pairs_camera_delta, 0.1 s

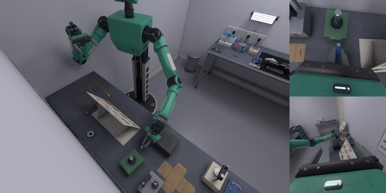R -381 -330 926, 66 69 -30, -73 50 -46, 110. L 2 325 938, -46 80 39, -63 -60 49, 15. Base. Camera 1879, 1 -66 -75

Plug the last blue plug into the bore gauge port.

R: position x=+0 y=+0 z=+0 rotation rx=-0.1 ry=+0.0 rz=-0.1 | L: position x=-10 y=+29 z=+9 rotation rx=-0.3 ry=-1.5 rz=-2.0 grip=-15 | base forward=+0 left=+0 turn_left=+0.0
